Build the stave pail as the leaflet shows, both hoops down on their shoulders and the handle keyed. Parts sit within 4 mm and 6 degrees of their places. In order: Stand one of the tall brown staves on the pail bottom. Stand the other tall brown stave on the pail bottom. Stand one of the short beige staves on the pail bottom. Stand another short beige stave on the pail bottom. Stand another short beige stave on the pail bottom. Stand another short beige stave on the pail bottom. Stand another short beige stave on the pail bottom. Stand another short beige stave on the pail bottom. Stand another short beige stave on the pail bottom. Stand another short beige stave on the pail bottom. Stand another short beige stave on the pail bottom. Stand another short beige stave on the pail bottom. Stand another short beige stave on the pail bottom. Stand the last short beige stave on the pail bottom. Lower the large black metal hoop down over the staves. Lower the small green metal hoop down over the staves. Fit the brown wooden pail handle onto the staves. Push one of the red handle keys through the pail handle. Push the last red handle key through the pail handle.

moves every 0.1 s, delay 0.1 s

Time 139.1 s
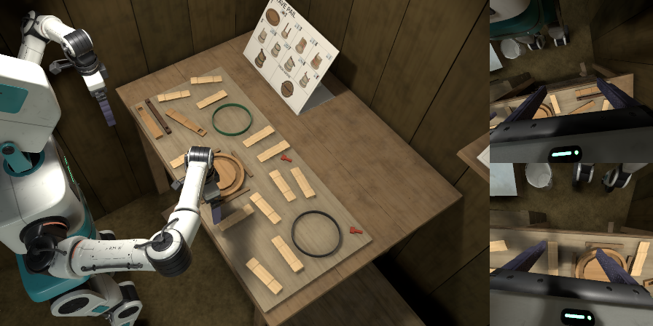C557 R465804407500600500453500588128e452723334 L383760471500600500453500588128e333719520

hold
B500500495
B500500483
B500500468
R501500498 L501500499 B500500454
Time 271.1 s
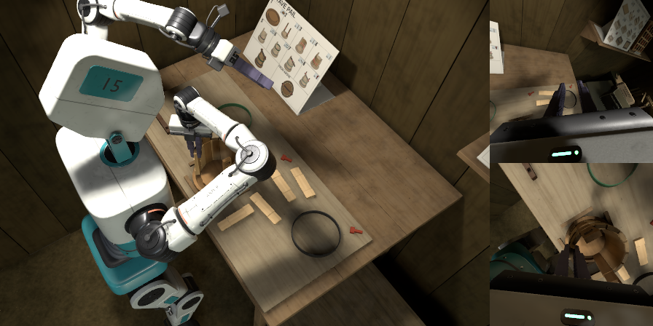C557 R455792447500600499599500490010e502716390 L511704443579559484530441425030e395681492

R500506500
R500507500
R500508500
R500506500
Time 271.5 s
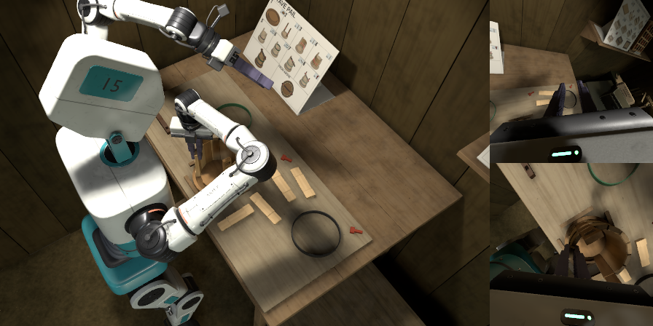C557 R455795447500600499599500490010e502717390 L511704443579559484530441425030e395681492

R500503500
hold
hold
R500500500500500500514
hold
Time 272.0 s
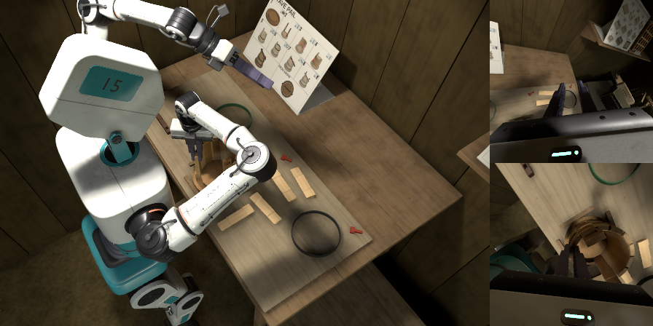C557 R455796447500600499599500490010e502717390 L511704443579559484530441425030e395681492

hold
hold
hold
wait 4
R500494500
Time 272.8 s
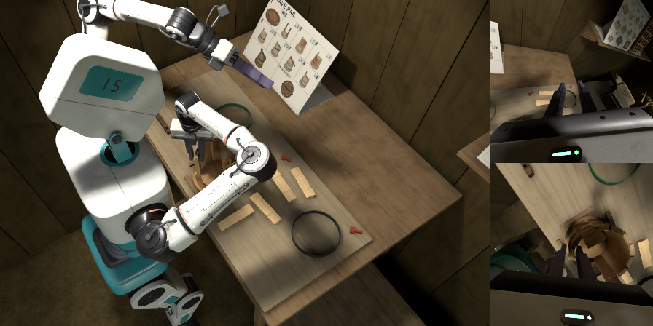C557 R455796447500600499599500490024e502717390 L511704443579559484530441425030e395681492

R500488500 L500502500
R500482500 L497508499498500502500
R500479499500501500500 L493517498496500505500
R501483492500505500500 L488530497494501507500
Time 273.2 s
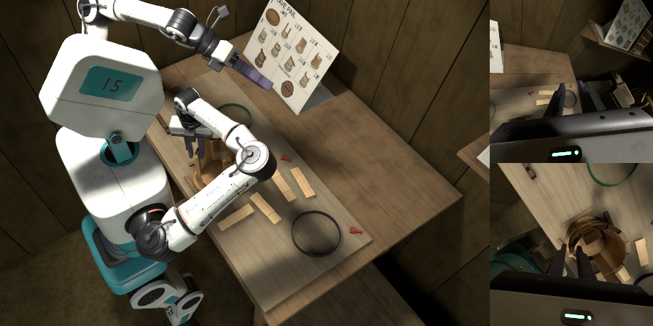C557 R455790447500600499599500490024e501714389 L510707443577561483531440426030e395682494

R502491484500510500521 L483541495492500508500
R504504472500514500500 L482546494492500509500e494507512
R508515462500517500500 L483544495493500508500
R513520459500518500500 L486533496495500507500
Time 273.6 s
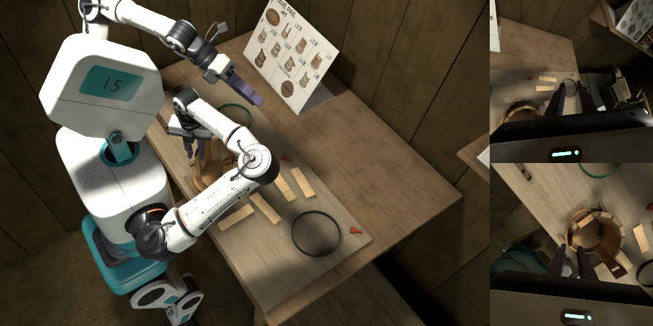C557 R456788438500600500596500473045e506712379 L503725441570567475538436433030e393685499

R517521461500518500500 L491522497497500505500
R521522463499518500500e514504463 L496511499498500503500
R524522466499517500500
R529522470500517500500 L500500500
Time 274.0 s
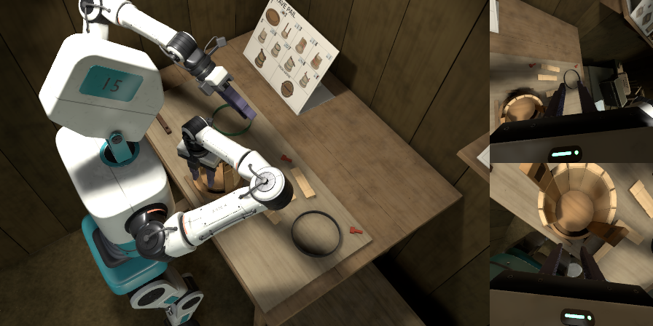C557 R464798420500600500585500447045e512714362 L499733440566570472542436436030e393687501

R533522473500518500500
R536521476499518500500
R537519481499517500500
R533516486499514500500
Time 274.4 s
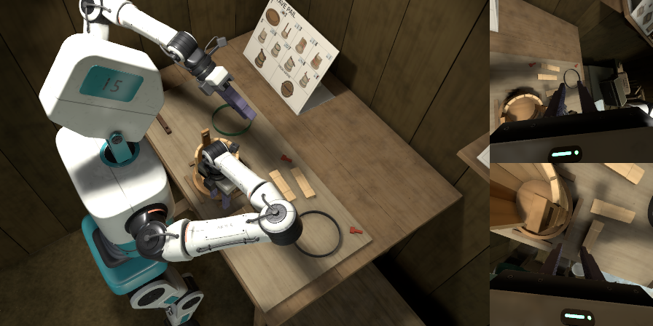C557 R479807409499600500567501426045e516722344 L499733440565570472542436436030e393687501

R527513491500511499500
R517508495500507499500
R508503498500503499500
R503501500500501499500
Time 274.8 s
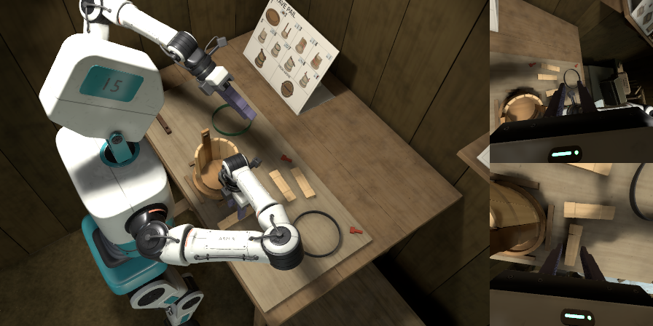C557 R489812405499600500556501417045e516725337 L499733440565570472542436436030e393687501

R501500500
Re499496502
hold
hold
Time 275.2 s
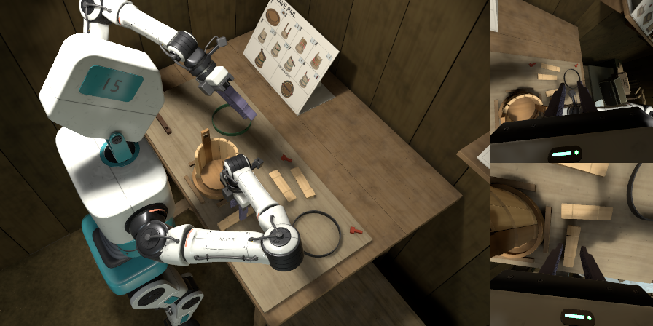C557 R489812405500600500556500417045e516724338 L499733440565570472542436436030e393687501

hold
R499507500
R499514500499501500500
R500518500
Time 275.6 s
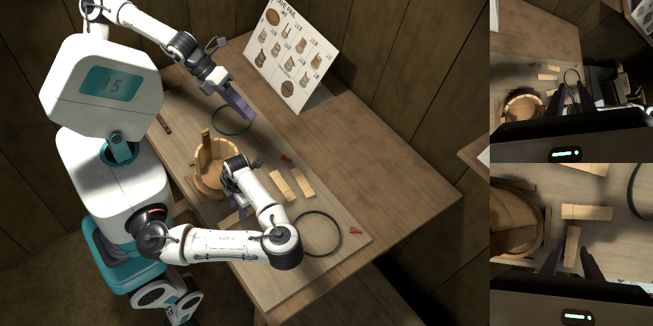C557 R489815405500600500555500417045e516726339 L499733440565570472542436436030e393687501

R500518500
R500515500
R500510500
R499505500
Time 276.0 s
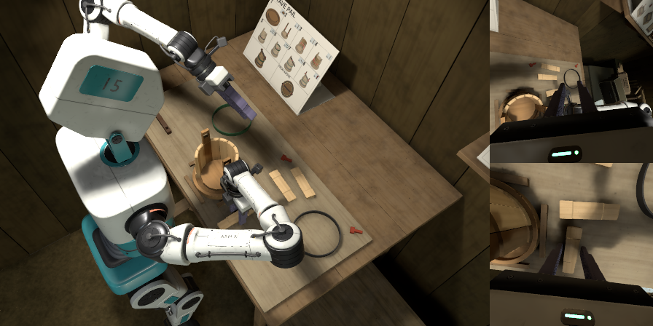C557 R489822405500600499555499416045e517729341 L499733440565571472542436436030e393687501

hold
R500500500
R500500500500500500460
R500500500500500500460
R500500500500500500460
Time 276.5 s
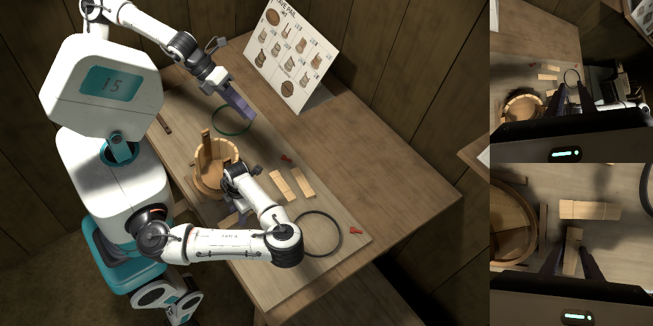C557 R489822405500600499555500416045e517729341 L499733440565570472542436436030e393687501

hold
R500500500500500500467
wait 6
R500495500
R500489500
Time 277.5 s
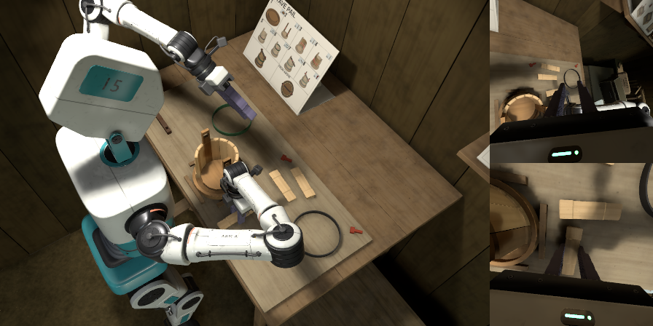C557 R489822405500600499555500416032e517729341 L499733440565570472542436436030e393687501

R500484500
R500481500
R502479502502504502500
R504477506505508504500e495491482
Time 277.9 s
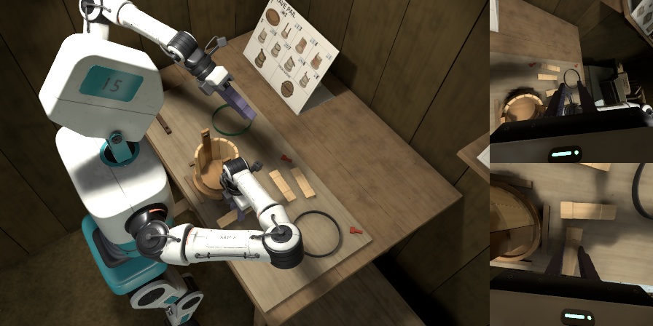C557 R489815405500600500554500416032e516726337 L499733440565570472542436436030e393687501

R508475509507511506500
R511474512508514507500
R512475513508515508500
R511475513507514508500
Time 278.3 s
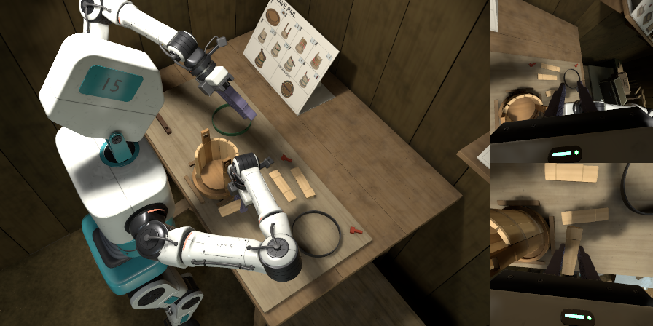C557 R493804409492599512537514408032e513725328 L499733440565570472542436436030e393687501

R511474513507514508500
R512473513507514509500
R512473513507514510500
R512474512506514510500
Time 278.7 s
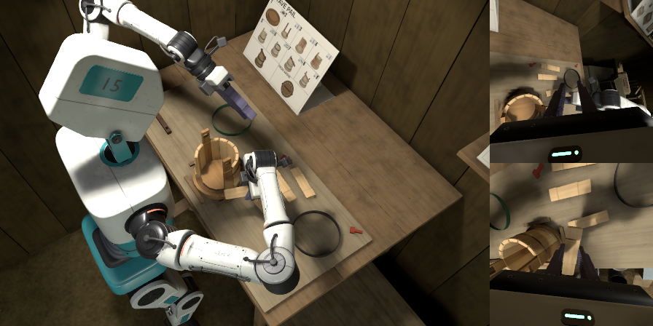C557 R498792415482595526513528405032e512725322 L499733440565570472542436436030e393687501

R511474513506513510500
R511473513506513511500
R511473513505513511500
R512473512505512512500
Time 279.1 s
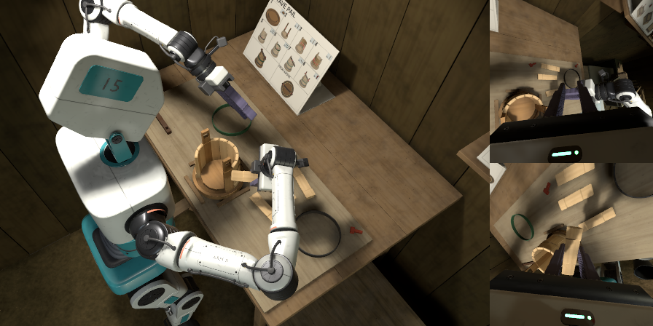C557 R503780421474588539488537408032e511726321 L499733440565570472542436436030e393687501

R512473513505512512500e499497500
R512473513504512513500
R511473513504512513500
R511473512504511513500
